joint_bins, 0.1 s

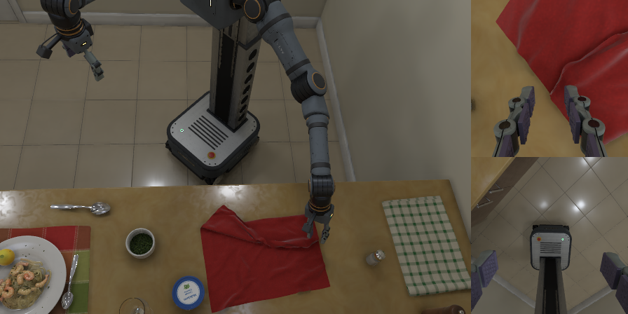R joints 106 -23 11 7 -115 25, 607 27 406, 0 0 -100, 0 -100 0, 106. L joints 18 65 45 50 -64 -28, 408 801 65, 18 37 -91, 20 -92 -33, 34. Torso joints 808. Camera 918 759 1295, -39 -24 -89, -66 75 8

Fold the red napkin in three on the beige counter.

128 128 128 128 128 128 255 128 128 129 128 126 127 82 128
